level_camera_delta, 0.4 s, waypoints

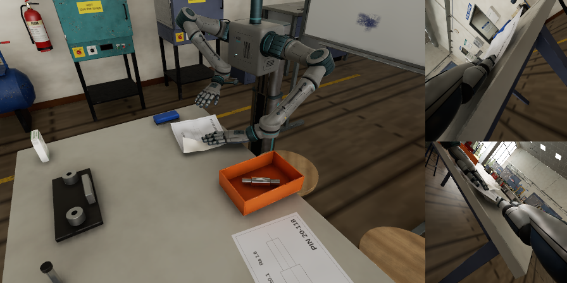R -19 614 1119, -20 93 -32, -38 -37 -85, 26, tips 55 104 75, 27 140 92, 4 150 97, -18 142 92, -39 120 81. L 37 661 843, -40 92 -2, 90 39 -18, 26, tips 55 -104 74, 27 -140 92, 4 -150 97, -17 -142 92, -40 -120 81. Camera 1492, -1 59 81, 100 2 0

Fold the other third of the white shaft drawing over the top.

R505537496498500499501i500500500m500500500r500499500l500500500 L500505499499500499502t501503503i500503503m500500500r500500500l500501500
